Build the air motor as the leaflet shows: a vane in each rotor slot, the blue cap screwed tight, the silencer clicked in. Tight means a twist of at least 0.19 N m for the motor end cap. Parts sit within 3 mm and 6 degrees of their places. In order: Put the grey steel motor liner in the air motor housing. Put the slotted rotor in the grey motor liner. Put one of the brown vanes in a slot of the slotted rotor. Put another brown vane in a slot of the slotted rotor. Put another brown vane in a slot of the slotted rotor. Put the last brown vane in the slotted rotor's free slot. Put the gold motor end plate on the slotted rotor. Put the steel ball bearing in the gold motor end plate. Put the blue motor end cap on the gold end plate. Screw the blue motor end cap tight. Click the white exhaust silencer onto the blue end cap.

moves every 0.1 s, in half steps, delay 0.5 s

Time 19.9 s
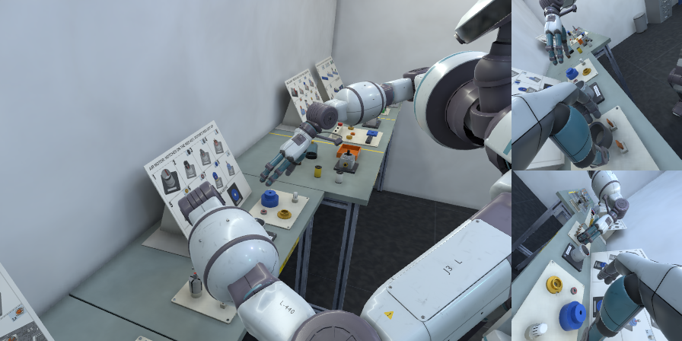C526 R524644531457590509445482419119t521486652i530630654m506630654e659580598 L492665446500600500458500409060t521482654i534402655m509402655e529610326

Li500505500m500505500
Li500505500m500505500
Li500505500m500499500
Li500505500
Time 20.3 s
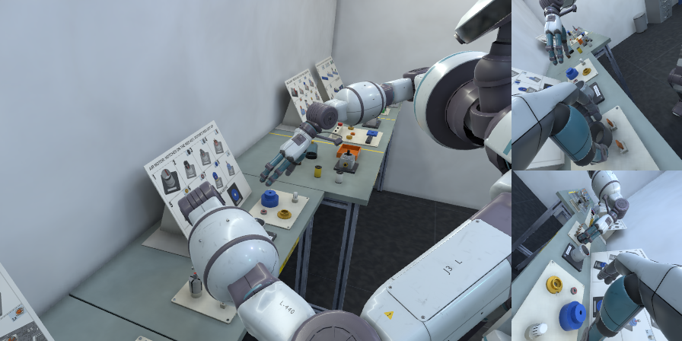C526 R524644531457590509445482419119t521486652i530630654m506630654e659580598 L492665446500600500458500409047t521477654i534410655m509410654e529610326

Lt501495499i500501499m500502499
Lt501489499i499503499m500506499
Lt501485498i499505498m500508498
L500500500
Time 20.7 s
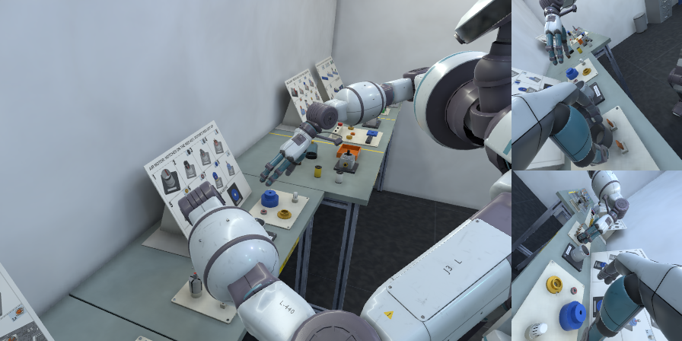C526 R524644531457590509445482419119t521486652i530630654m506630654e659580598 L492665446500600500458500409044t521479654i534415655m509414655e529610326

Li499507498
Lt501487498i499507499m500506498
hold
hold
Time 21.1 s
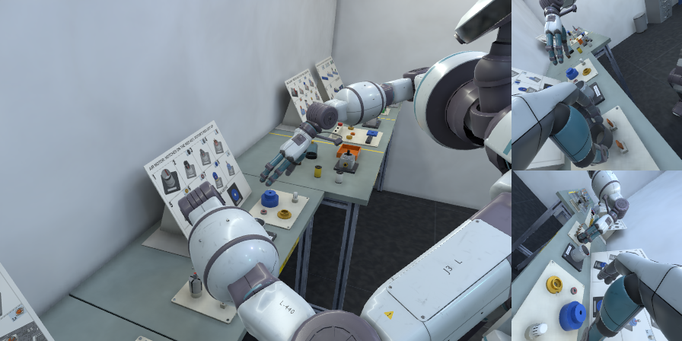C526 R524644531457590509445482419119t521486652i530630654m506630654e659580598 L492665446500600500458500409042t521479653i534418655m509415654e529610326

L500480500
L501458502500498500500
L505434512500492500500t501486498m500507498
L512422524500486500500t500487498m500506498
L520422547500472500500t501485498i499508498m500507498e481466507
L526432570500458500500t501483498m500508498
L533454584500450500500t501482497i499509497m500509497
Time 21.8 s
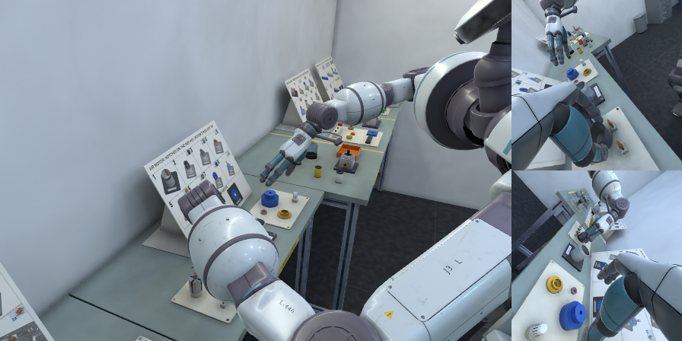C526 R524644531457590509445482419119t521486652i530630654m506630654e659580598 L492663446500600500458500409040t521477653i534418655m509416654e529610326

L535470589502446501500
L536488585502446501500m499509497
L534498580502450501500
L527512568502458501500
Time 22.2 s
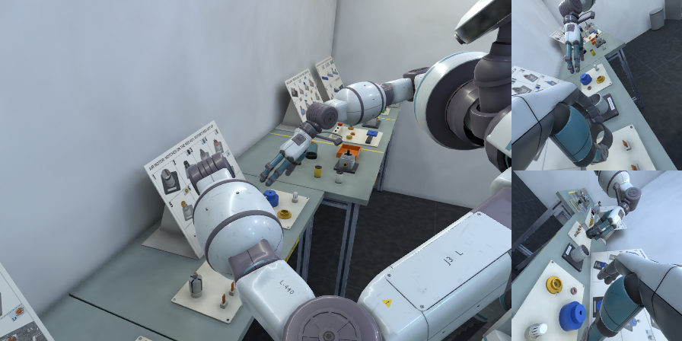C526 R524644531457590510445482419119t521486652i530630654m506630654e659580598 L494647453500600499473499404040t521477653i534418655m509416654e526604326

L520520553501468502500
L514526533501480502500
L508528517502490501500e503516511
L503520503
